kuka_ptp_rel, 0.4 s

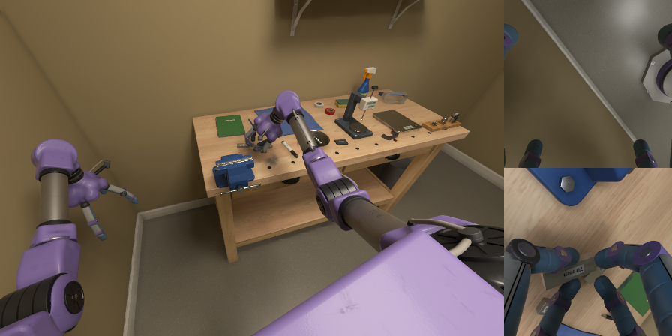R joints 42 23 64 73 -104 33, 785 -402 947, 41 31 -86, 91 -19 36, 33, tips 0 -28 178, 25 0 176, 0 24 176, -27 0 178. L joints 49 0 55 48 -131 138, 736 258 892, 0 0 -100, 0 -100 0, 195, tips 0 110 179, 110 0 179, 0 -110 179, -110 0 179. Camera 94 -37 1534, 65 -33 -69, -45 -89 0

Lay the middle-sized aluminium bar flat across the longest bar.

R: PTP_REL {A1 -0.47, A2 -3.42, A3 2.43, A4 -12.88, A5 5.40, A6 15.39}
R: GRIP(30.8)
